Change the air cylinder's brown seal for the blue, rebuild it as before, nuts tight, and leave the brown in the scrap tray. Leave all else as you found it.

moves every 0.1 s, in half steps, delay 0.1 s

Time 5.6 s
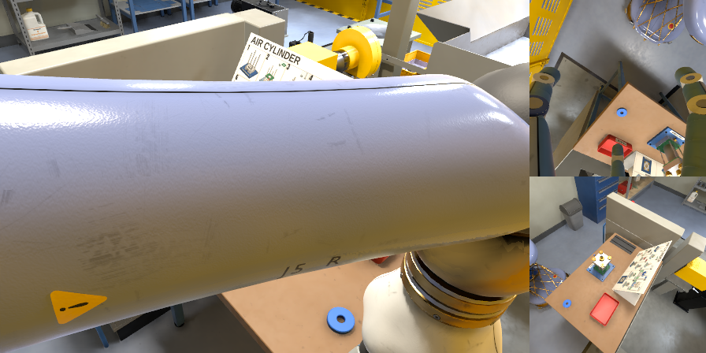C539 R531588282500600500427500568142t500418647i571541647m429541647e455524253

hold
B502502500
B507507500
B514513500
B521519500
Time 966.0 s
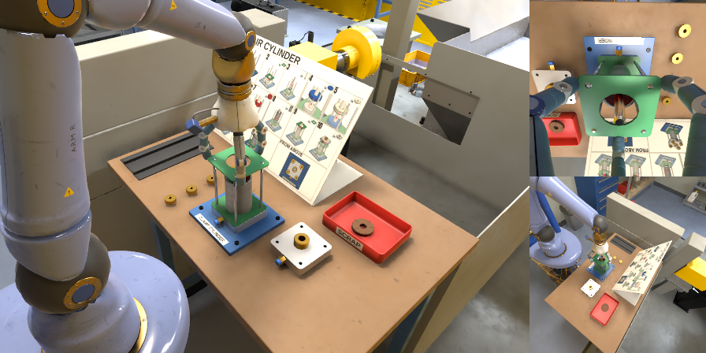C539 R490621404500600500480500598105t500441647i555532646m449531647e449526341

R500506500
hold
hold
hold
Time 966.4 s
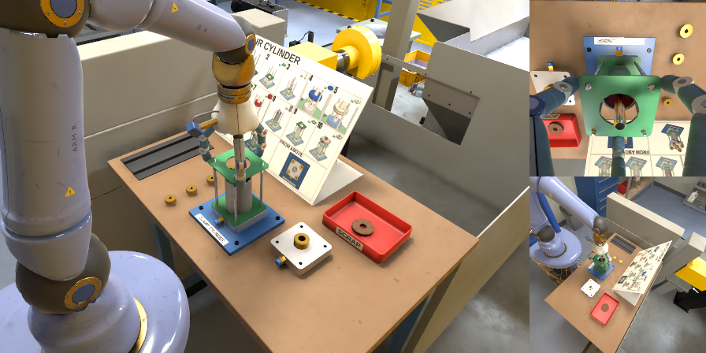C539 R489622404500600500480500598105t500441647i555532646m449531647e449526341

R500502500
R500506500
R500506500
R500506502
R500506502
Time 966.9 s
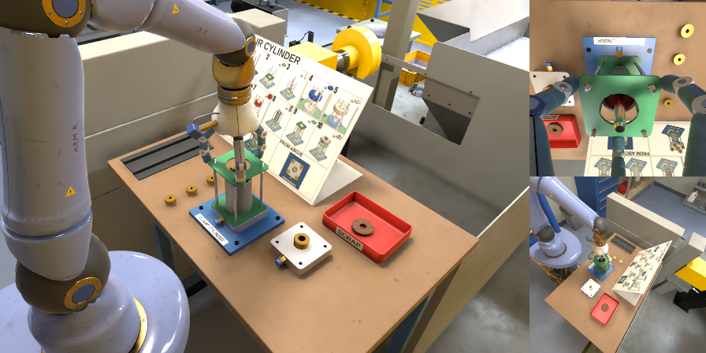C539 R490623404500600500480500598105t500441647i555532646m450531647e450527342

R500506500
R500506500
R502506500
R502506500
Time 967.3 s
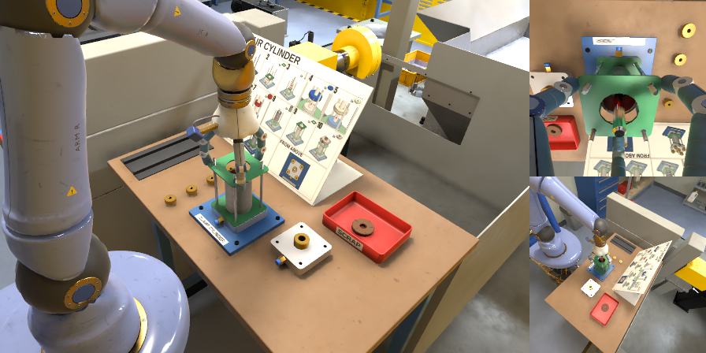C539 R489625404500600500480500598105t500441647i555532646m450531647e450527342

R500506500
R500506500
R500506500
R500506500
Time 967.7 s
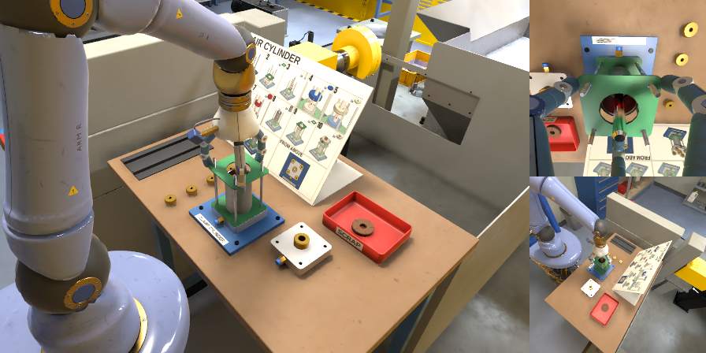C539 R490626404500600500480500598105t500441647i555532646m450530647e451527343

R500508498
R500500500
R500496500
hold
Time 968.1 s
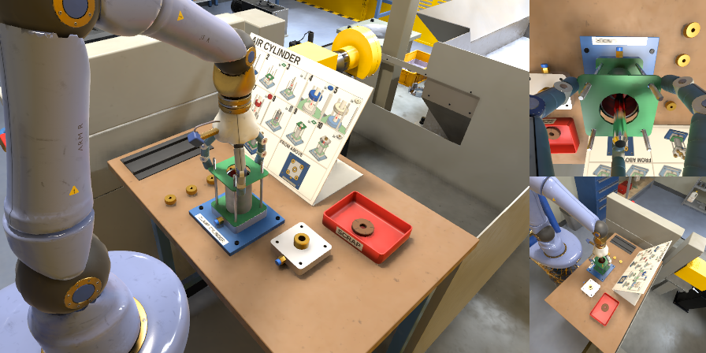C539 R490626404500600500480500598105t500441647i555532646m450530647e451527343

hold
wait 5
R498500500
R498502500
R498504500
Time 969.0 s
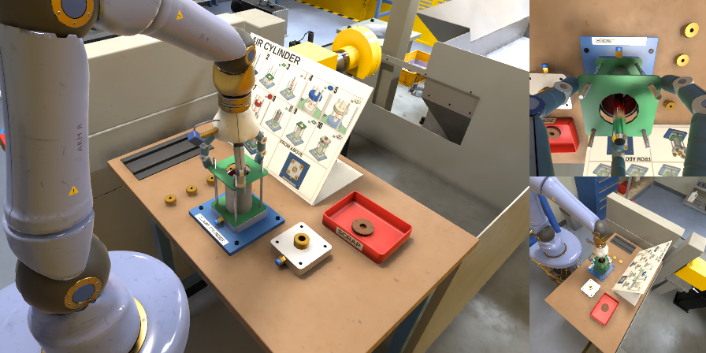C539 R489627404500600500480500598105t500441647i555532646m450530647e451527343

R500504500
R500504500
R500504498
R500504498
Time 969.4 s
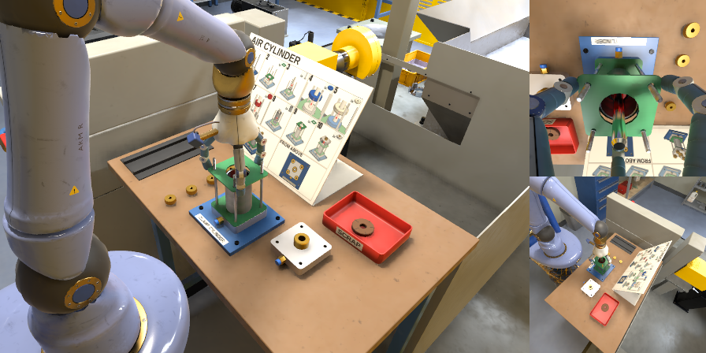C539 R489628404500600500480500598105t500441647i555532646m450530647e451527343

R500504500
R498506500
R498506500
R498506500
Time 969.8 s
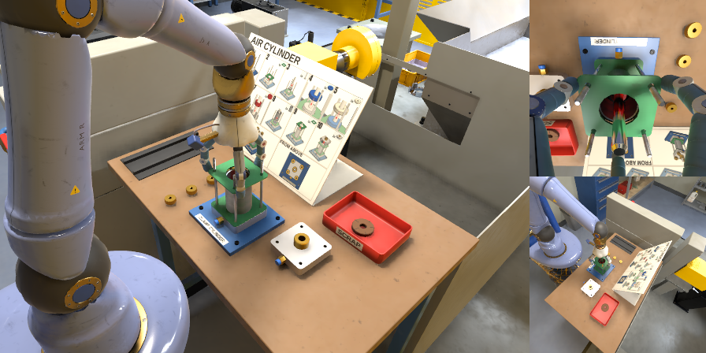C539 R489629404500600500480500598105t500441647i555532646m450530647e451527343

R498506500
R498504500
R500504498
R500500500
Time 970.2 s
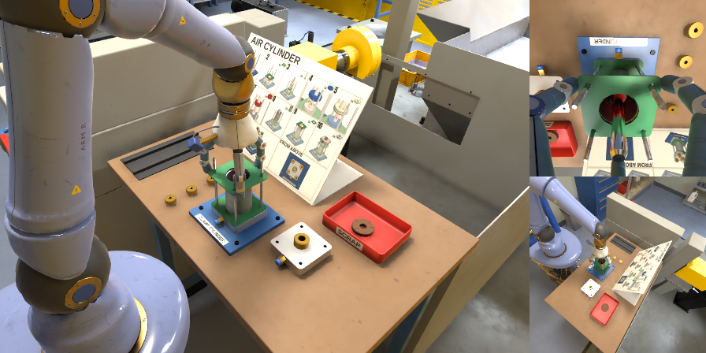C539 R489630404500600500480500598105t500441647i555532646m450530647e452527344

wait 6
R500498498
hold
hold
Rt500501500i496496501m500499500
Rt500500499i499499500
Rt500499500i501500500m499500500
Ri501501500m499501500
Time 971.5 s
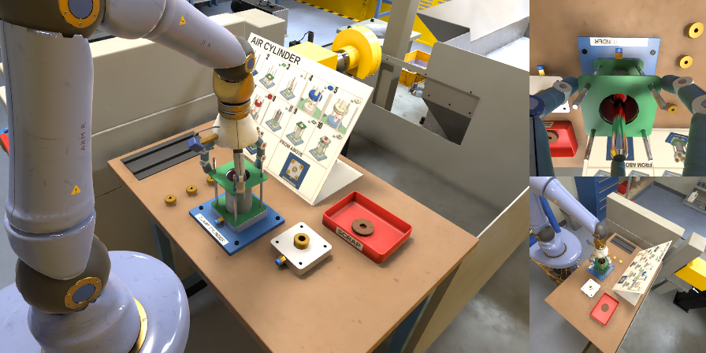C539 R489630404500600500480500598107t500440647i556532646m448530647e451527344

Rt500499501i502501500m499501500
Rt500498500i502501500m498501500
Rt500494500i505502500m495503500
Rt500490500i507504501m491505500
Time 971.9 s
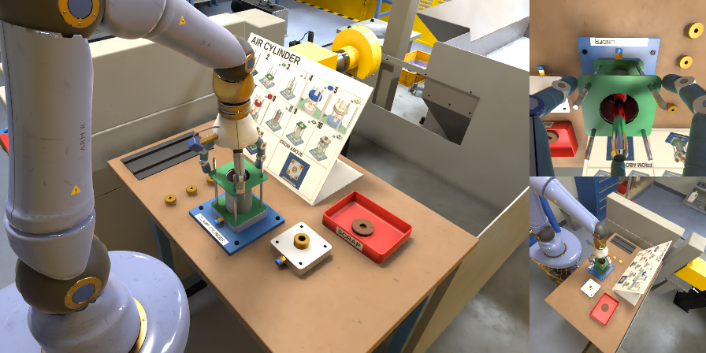C539 R489630404500600500480500598113t500437647i558534646m446532647e451527344

Ri504503501m492504500
Rt500495499i501501500
hold
hold
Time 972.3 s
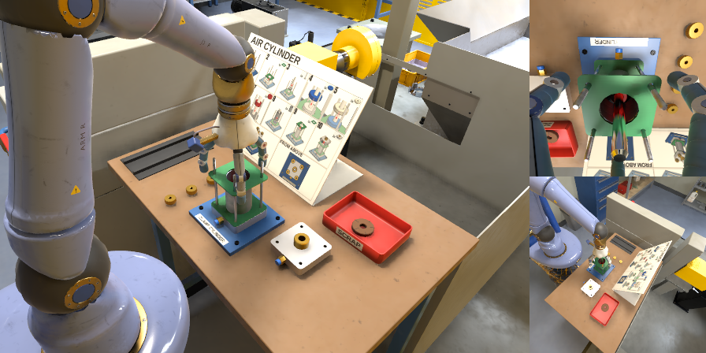C539 R489630404500600500480500598127t500429647i562536647m439536647e451527344

Rt500499500
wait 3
R498490500
R498478502
R498470502
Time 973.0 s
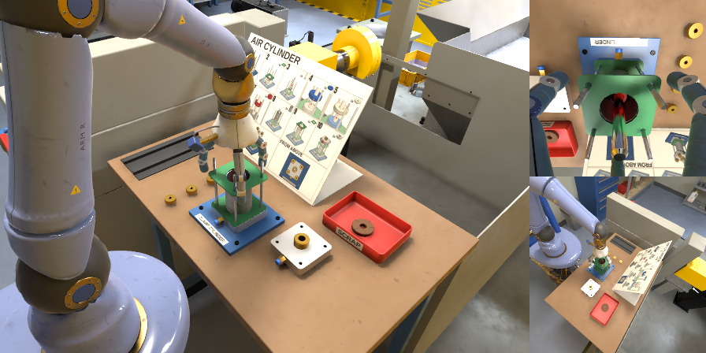C539 R489628404500600500480500598127t500428647i562536646m438536647e451527343

R500464502
R502456502
R500452500
R500452500
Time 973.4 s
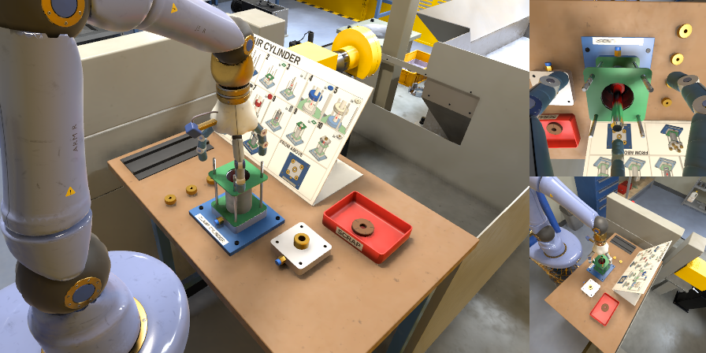C539 R489620404500600500480500598128t500428647i562536646m438536647e448526340

R504450498
R517454492
R528462481
R541480470
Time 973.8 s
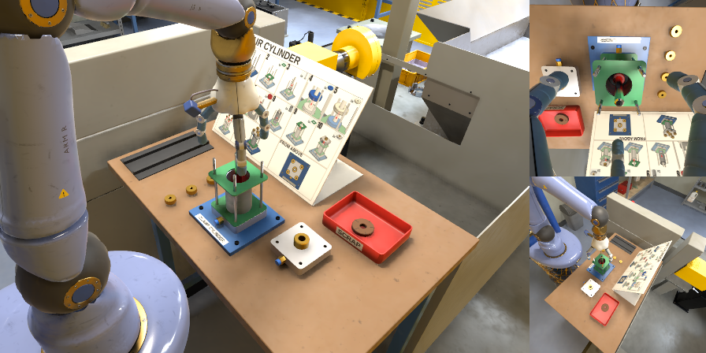C539 R491609403500600500480500598128t500428647i562536646m438536647e446526338

R550496463
R557504460
R561506456500500500500
R561506454
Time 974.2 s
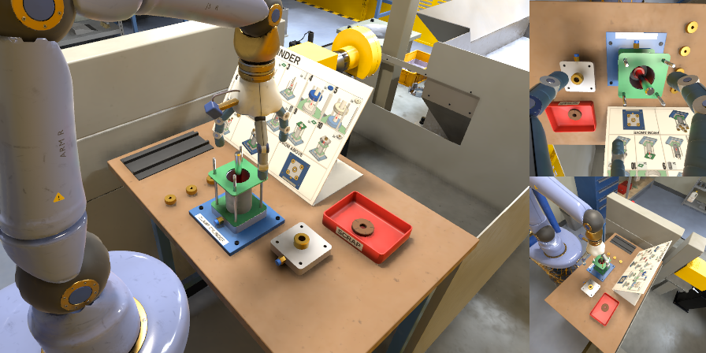C539 R502608394500600500480500598128t500428647i562536646m438536647e449526337

R559504456
R559504458
R559510460
R552526465
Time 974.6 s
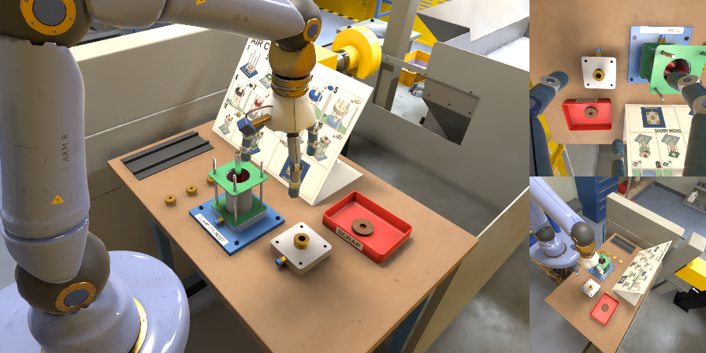C539 R516609385500600501480499598128t500428647i562536646m438536647e453527338

R541542470
R526556481
R513564489
R504564496
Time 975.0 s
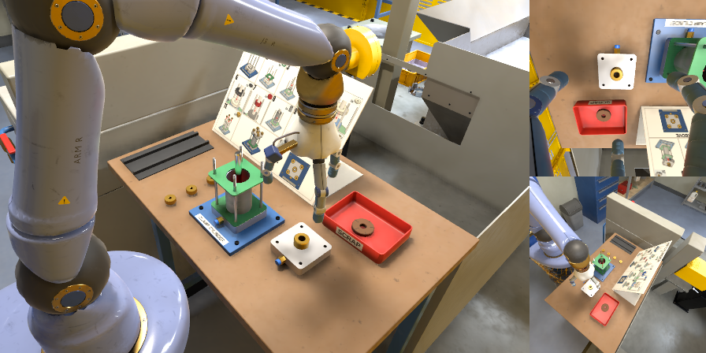C539 R523620379499600500480500598128t500428647i562536646m438536647e459528340

R500562500
R498558500
R500554500
R500552502
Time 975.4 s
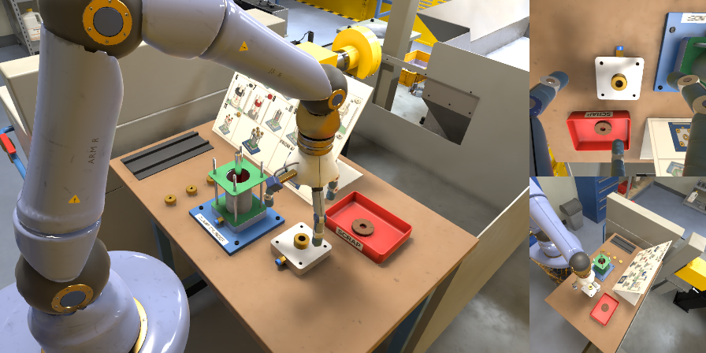C539 R524634379500600500480500598128t500428647i562536646m438536647e464530343

R498548502
R496542502
R496538500
R500532500
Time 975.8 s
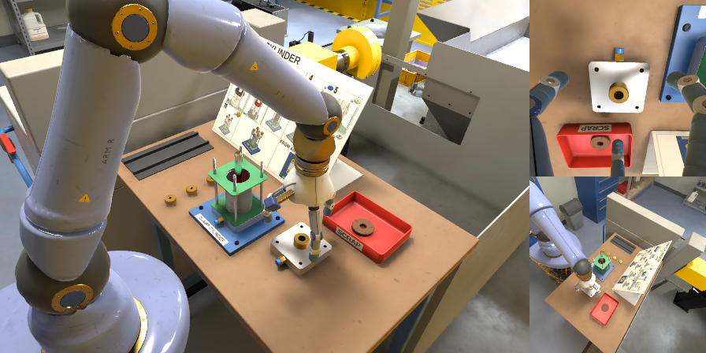C539 R523644379500600500480500598128t500428647i562536646m438536647e468533346

R500528498
R500516498
hold
hold
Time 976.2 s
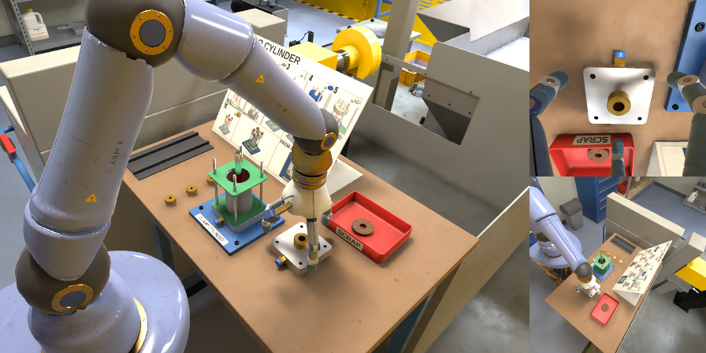C539 R523649379500600500480500598128t500428647i562536646m438536647e470534347

hold
R498504500
R498508500
R498510500500502500500
R498510500
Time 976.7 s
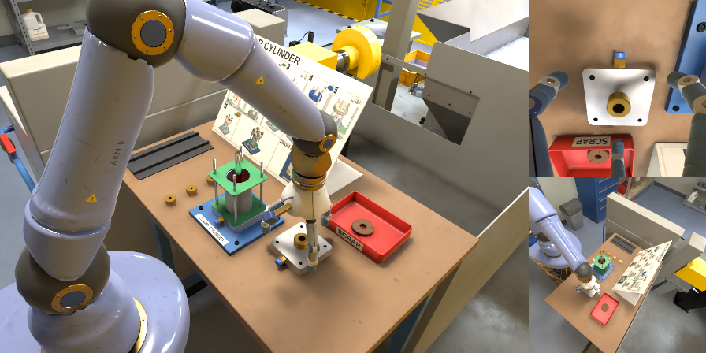C539 R523650379500600500480500598128t500428647i562536646m438536647e471534347

R498510500
R498510500500502500500
R498510500
R500510500
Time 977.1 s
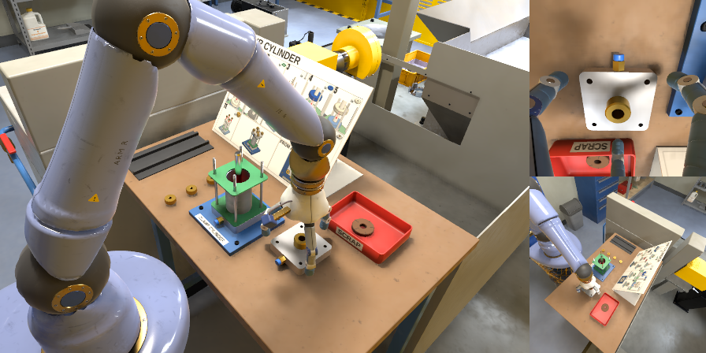C539 R523652379500600500482500598128t500428647i562536646m438536647e472535348

R500512500
R500512500
R498510500
R498508500
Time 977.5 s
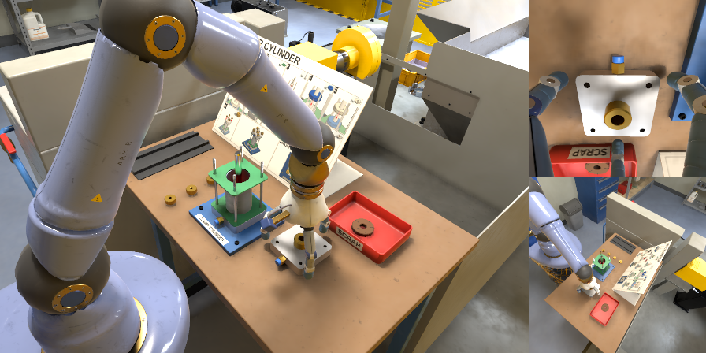C539 R523655379500600500482500598128t500428647i562536646m438536647e473535349

R500510500
R500510500
R500506500
hold
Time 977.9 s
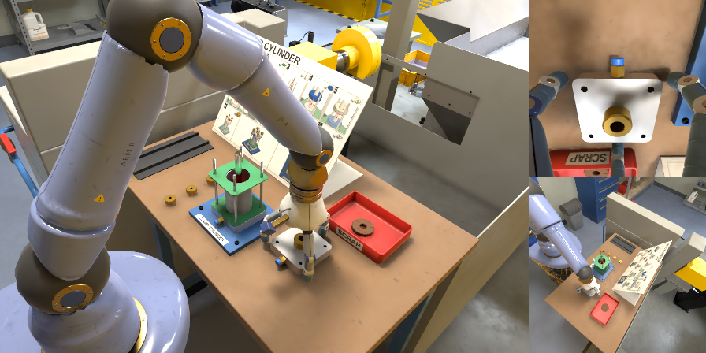C539 R522657379500600500482500598128t500428647i562536646m438536647e474536349

hold
Rt500509500i491495500m508495499
Rt500515500i487492500m512493500
Rt500514500m512493500
Rt500509500i494496500m508495500
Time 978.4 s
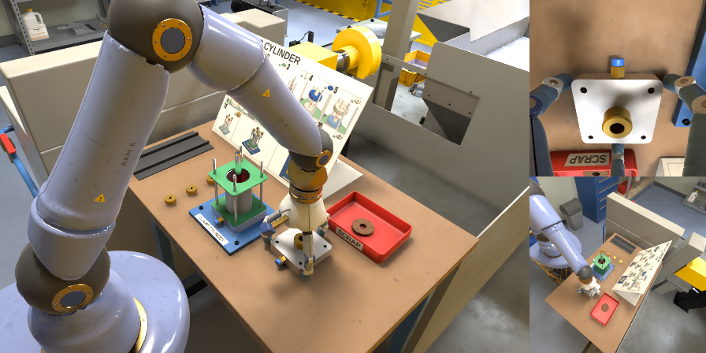C539 R522657379500600500482500598107t500438647i553531646m447531647e474536349

Rt500514498i492495500m508495499
Rt500515498i488492500m512493498
Rt500520497i485489500m515491498
Rt500525496i481485499m518488498
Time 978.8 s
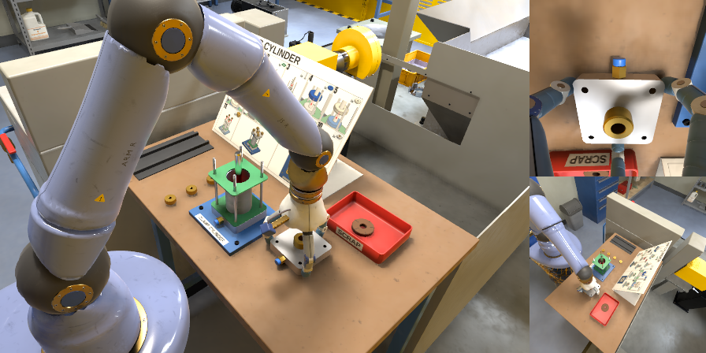C539 R522657379500600500482500598104t500441645i553532646m449530646e474536349

Rt500528496i478482499m521485498
Rt500531496i479480499m522483498
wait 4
R498496500
R498492500
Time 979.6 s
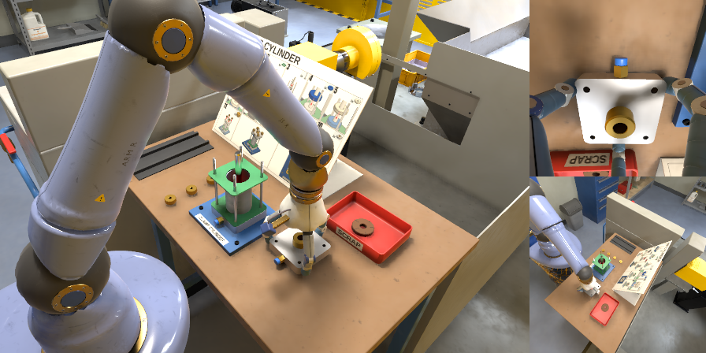C539 R522657379500600500482500598102t500444646i553533646m451530646e474536349

R500488500
R502486500
R502484500
R500484500
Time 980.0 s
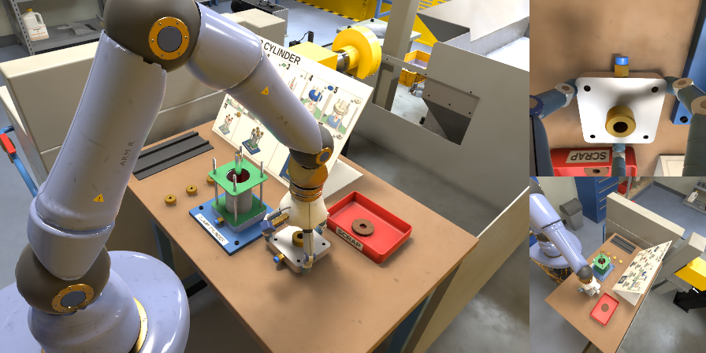C539 R523655379500600500482500598101t500444646i554533646m451530646e473535349

R500482500
R500482500
R500486500
R500490500
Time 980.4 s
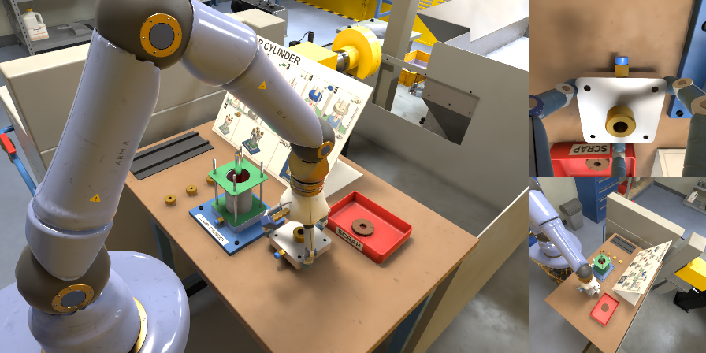C539 R523652379500600500482500598101t500444646i554533646m452530646e472534348

hold
hold
hold
R498490500
R498482502
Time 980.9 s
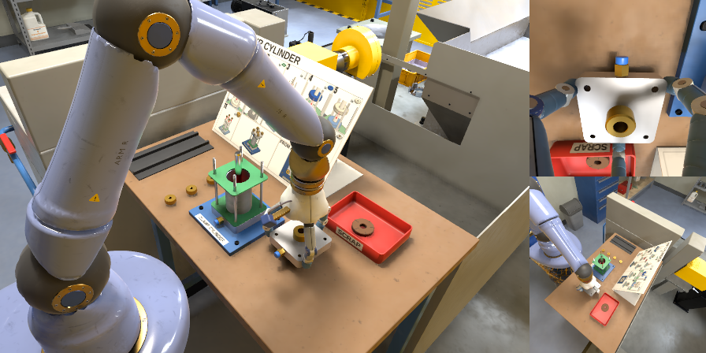C539 R522651379500600500482500598101t500444646i554533646m452530646e471534348

R498478502
R500476500
R500472498
R500468498
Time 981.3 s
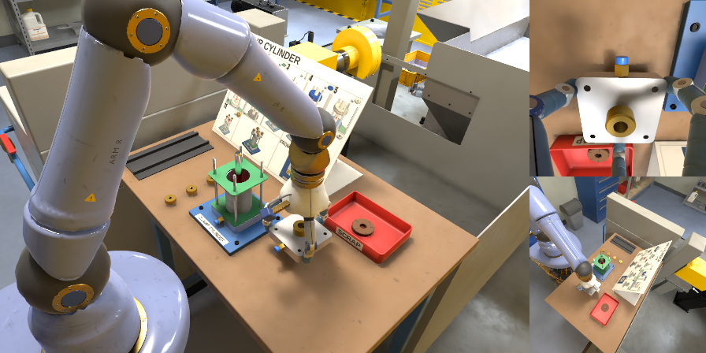C539 R522647379500600500482500598101t500444646i554533646m452530646e469533346

R500466500
R502466502
R500462500
R500458500
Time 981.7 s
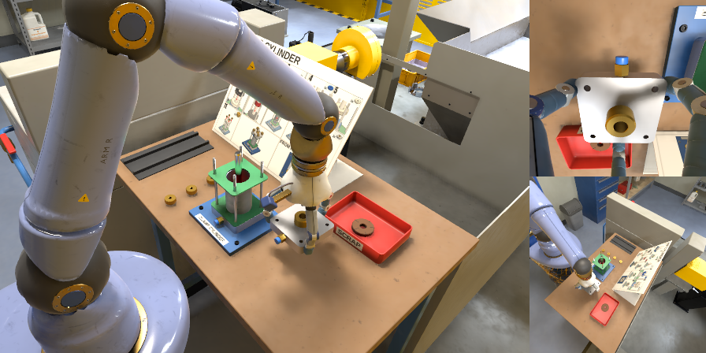C539 R522640379500600500482500598101t500444646i554533646m452530646e465531344

R500458500
R500460500
R500458500500498500500
R500452500
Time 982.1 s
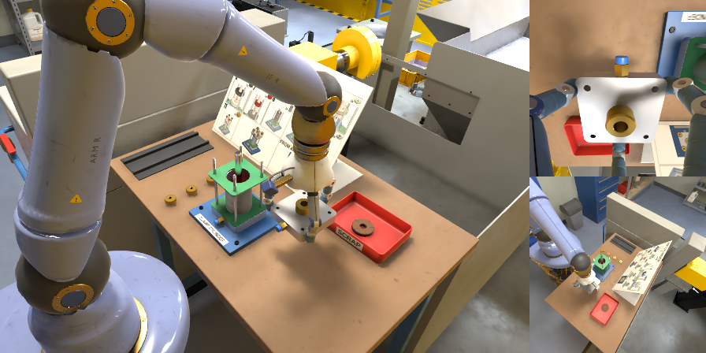C539 R523631379500600500481500598101t500444646i554533646m452530646e462529342

R500452500
R500452502
R498450500
R498448500
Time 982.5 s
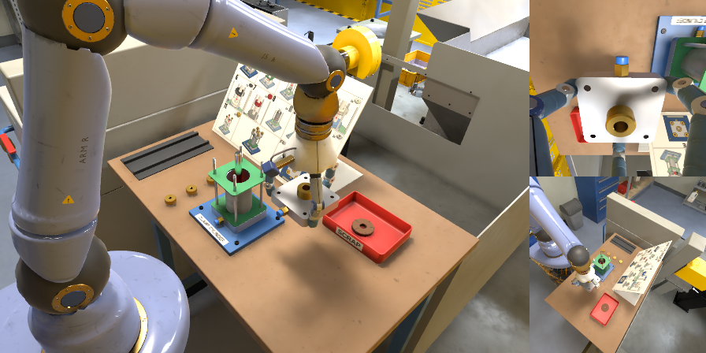C539 R522621380500600500481500598101t500444646i554533646m452530646e458528340

R498450502
R496452504
R489454507
R481458512
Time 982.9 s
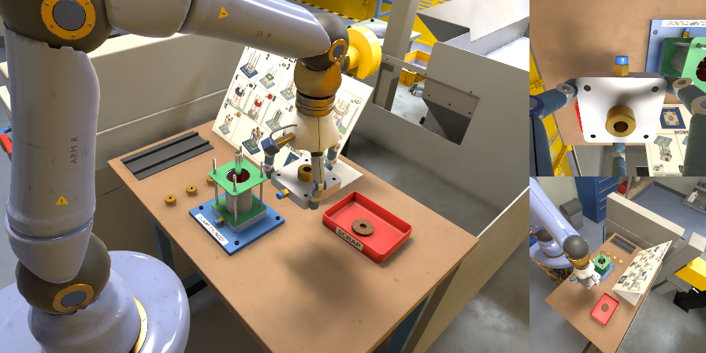C539 R521611380500600500481500598101t500444646i554533646m452530646e455527338

R472468519500498500500
R465478524
R463490526
R465498526
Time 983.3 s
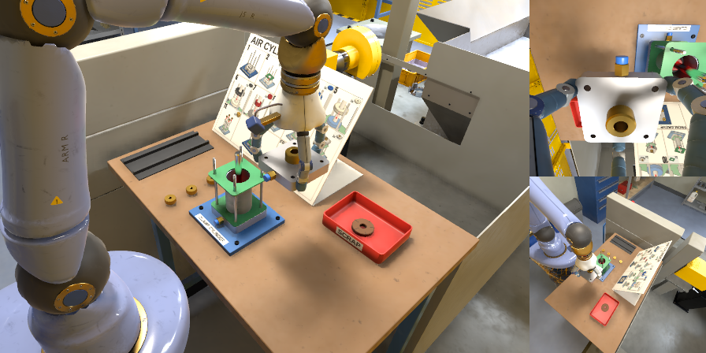C539 R514606385500600500481500598101t500444646i554533646m452530646e451526337

R465500526
R465500526
R463498526
R463498526
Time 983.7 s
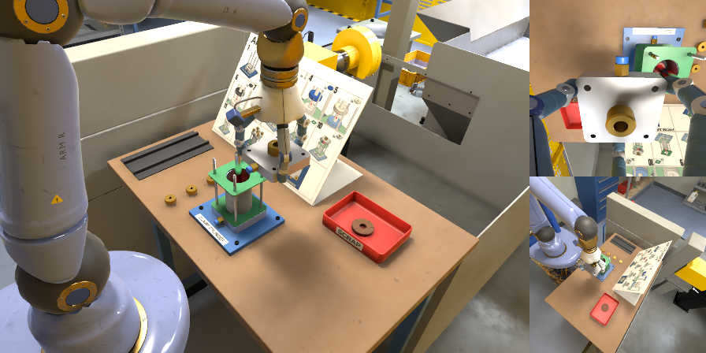C539 R506607392501600500481500598101t500445646i554533646m452530646e449526337

R467498525
R469498523
R470498521502498502500
R470496521
